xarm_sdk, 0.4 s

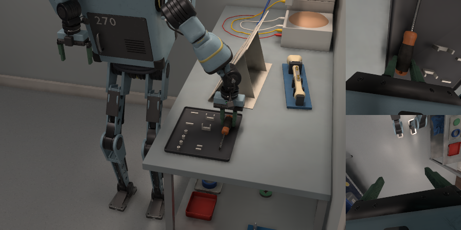R 278 -111 203, 0 0 -100, 0 100 0, 110. L 293 520 17, -1 1 -100, 0 -100 -1, 33. Base. Camera 1792 782 1060, -79 -26 -55, -29 96 -2
right.set_servo_cartesian([278.0, -110.7, 203.1, 179.9, 0.1, 180.0])
right.set_gripper_position(850)
left.set_servo_cartesian([292.5, 519.8, 17.3, -179.7, 0.5, 0.0])
left.set_gripper_position(256)
base.move(0.0, 0.0, 0.0)

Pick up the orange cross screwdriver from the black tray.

right.set_servo_cartesian([278.0, -110.6, 203.3, 179.9, 0.1, 180.0])
left.set_servo_cartesian([297.6, 520.0, 29.9, -179.9, 4.8, 0.0])
left.set_gripper_position(237)
base.move(0.1, -0.1, 0.0)
